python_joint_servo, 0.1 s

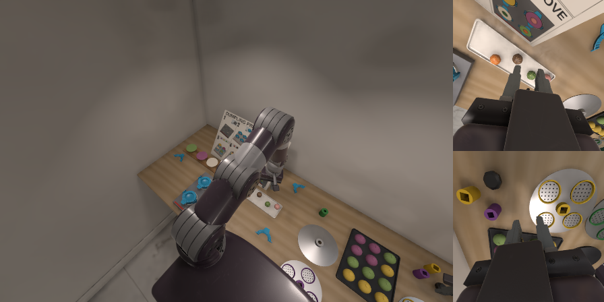R joints 37 74 -2 63 0 45 32, 483 -513 96, 1 1 -100, -93 -36 -1, 30. L joints -1 63 -10 107 0 20 28, 472 175 103, 1 1 -100, 46 -89 -1, 30. Torso joints 805. Base. Camera -6 36 878, 50 43 -75, 65 -76 0
right.servo_j([0.642, 1.292, -0.040, 1.100, 0.006, 0.787, 0.553])
right.gripper.move(0.030)
left.servo_j([-0.017, 1.103, -0.171, 1.864, -0.007, 0.343, 0.497])
left.gripper.move(0.030)
torso.move(0.805)
base.move(0.000, 0.000, 0.000)

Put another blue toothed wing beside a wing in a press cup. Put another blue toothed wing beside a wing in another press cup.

right.servo_j([0.635, 1.296, -0.042, 1.095, 0.002, 0.792, 0.561])
left.servo_j([-0.011, 1.111, -0.173, 1.853, -0.003, 0.350, 0.488])
base.move(0.032, -0.048, 0.000)
